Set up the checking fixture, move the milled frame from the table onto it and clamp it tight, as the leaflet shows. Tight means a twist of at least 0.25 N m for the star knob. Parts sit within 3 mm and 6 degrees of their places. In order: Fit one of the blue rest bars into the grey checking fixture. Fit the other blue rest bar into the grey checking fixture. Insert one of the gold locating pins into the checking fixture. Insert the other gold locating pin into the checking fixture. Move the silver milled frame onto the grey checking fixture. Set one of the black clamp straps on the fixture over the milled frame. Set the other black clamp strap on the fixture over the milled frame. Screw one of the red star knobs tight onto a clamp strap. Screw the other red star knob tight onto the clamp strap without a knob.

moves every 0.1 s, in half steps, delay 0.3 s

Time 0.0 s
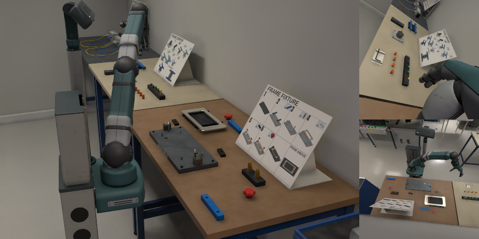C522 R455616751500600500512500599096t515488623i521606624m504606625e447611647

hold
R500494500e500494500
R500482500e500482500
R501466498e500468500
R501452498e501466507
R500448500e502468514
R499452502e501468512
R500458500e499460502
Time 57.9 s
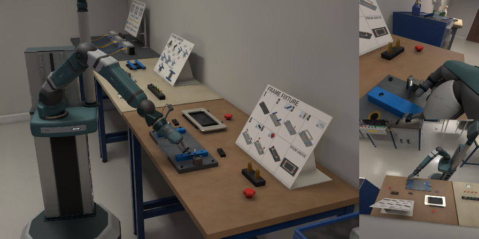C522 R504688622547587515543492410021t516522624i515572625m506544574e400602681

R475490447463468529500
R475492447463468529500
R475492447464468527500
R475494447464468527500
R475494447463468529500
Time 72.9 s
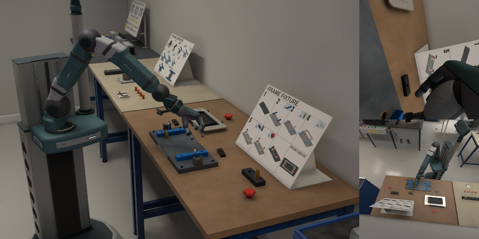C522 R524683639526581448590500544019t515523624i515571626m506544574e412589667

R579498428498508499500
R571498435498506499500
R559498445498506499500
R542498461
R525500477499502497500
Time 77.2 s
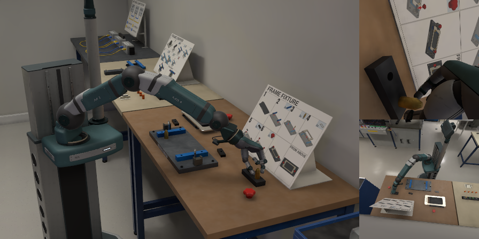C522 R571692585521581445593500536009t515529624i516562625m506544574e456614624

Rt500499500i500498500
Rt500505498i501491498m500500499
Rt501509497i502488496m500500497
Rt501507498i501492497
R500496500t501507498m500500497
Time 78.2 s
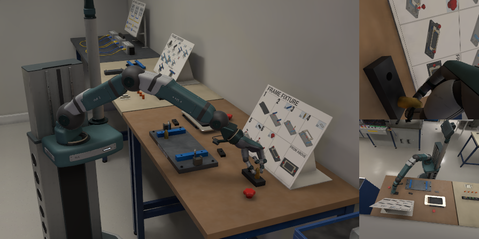C522 R571690585521581445593500536006t516531624i516560625m506544569e456613624

R475464532500496500500t501513497i502488496m500500497
R461472550500494500500t501514496i502486495m500500497
R450482564500492500500t501516495i502484494
R441490578500490500500t501517494i503483493m500501498
R436494582501490503500
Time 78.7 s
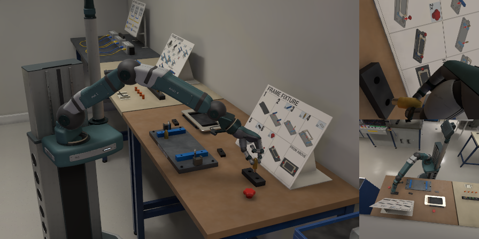C522 R567681590522581445593500538005t515532624i516560625m507544565e449604628

R435496586501488503500
R435498586502488501500
R435496586502488501500
R436496587501486503500
R436496587499486502500
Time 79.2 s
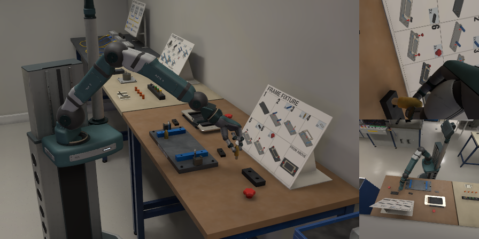C522 R549679614529581448588500548005t515532624i516559625m507545563e435590637

R436498587500484500500
R435498588502484501500
R435496588501484503500
R436496587501482503500
R435496588502482501500
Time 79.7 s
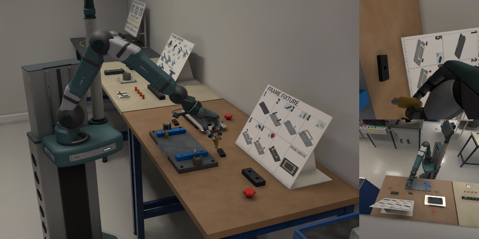C522 R532678637536580452580500560005t515532624i516559625m507545563e421581644

R435496588502480501500
R434496588500480500500
R435496588500478500500
R435496590501478503500
R435496590501476503500
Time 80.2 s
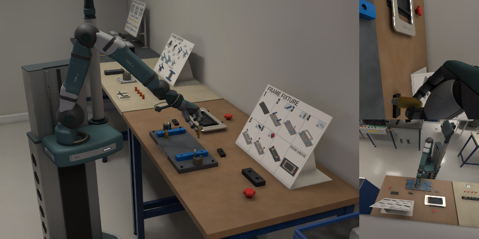C522 R514677660543580459569500573005t515532624i516559625m507545563e407577648

R437498585502478501500
R444498575502480501500
R459498560501484503500
R472498542500488500500
R483498525500492500500
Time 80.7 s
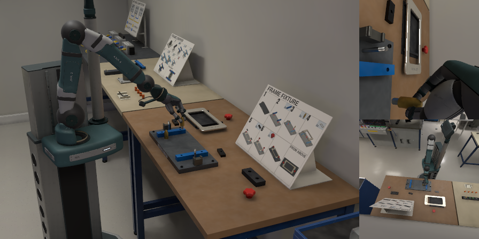C522 R498676681550581469553500585005t515532624i516559625m507545563e396575648

R491498513
hold
hold
hold
R500500500 B504500497
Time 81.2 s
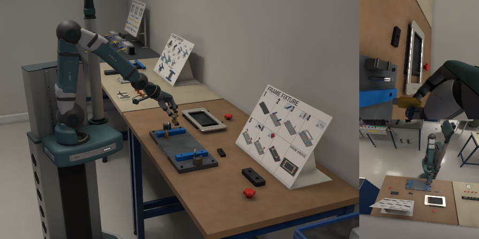C522 R494676687552581472547501588005t515532624i516559625m507545563e394575648

B516500490
B531499481
B544499473
R502500496502500501500 B551499469
B553498468
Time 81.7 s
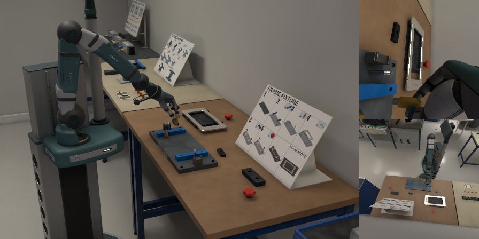C522 R499676678551580470550501587005t515532624i516559625m507545563e398575642

B548499469
B538499478
B523500486
R498498504
hold
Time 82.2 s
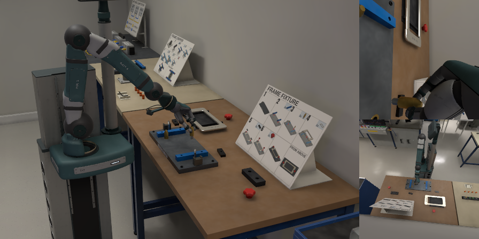C522 R514676643547581465559500580005t515532624i516559625m507545563e409575618

hold
R499500497500500500500
hold
hold
hold
